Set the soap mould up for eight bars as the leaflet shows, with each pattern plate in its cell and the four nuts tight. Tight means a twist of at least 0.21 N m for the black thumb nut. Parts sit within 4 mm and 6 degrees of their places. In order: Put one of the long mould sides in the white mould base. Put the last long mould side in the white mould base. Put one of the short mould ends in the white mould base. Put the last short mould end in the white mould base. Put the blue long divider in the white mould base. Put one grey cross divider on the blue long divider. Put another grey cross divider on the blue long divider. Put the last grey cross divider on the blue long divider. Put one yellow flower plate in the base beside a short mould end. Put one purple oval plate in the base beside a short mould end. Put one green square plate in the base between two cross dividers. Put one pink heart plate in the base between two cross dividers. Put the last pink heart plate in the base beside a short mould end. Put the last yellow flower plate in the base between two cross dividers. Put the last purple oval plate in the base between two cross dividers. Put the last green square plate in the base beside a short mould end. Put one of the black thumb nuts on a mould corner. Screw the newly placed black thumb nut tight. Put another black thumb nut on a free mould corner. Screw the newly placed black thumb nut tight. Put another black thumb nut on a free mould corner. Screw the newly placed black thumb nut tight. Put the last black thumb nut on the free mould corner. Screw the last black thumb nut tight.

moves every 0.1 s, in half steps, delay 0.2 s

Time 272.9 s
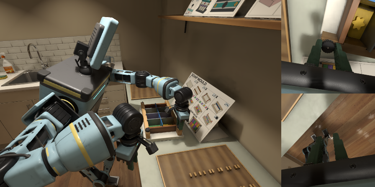C529 R485621333500600500462500407022e420577294 L549649411501600501511499599027e496596467

L500498500500554500500
hold
hold
hold
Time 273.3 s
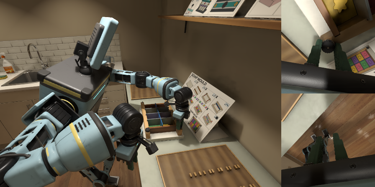C529 R485621333500600500462500407022e420577294 L549649411501600501563498578027e496597467

hold
L500496500
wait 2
L500494500498452501515e501490502
L499492498498402501509
L500494500498386501500
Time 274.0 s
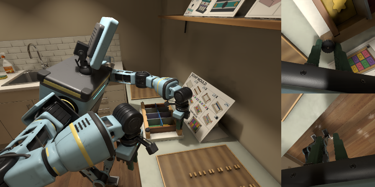C529 R485621333500600500462500407022e420577294 L549648411501600501541499591036e496596467

L498502501500388500500
L500502500501388502500
L499500498500388500500e501496497
L499500498500388500500
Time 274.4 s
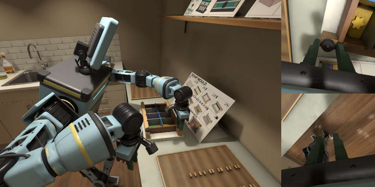C529 R485621333500600500462500407022e420577294 L549648411500600501458500591036e496596467

L501500502500386500500
L498502501500382500500
L501502502500382500500e500496500
L500500500500382500500
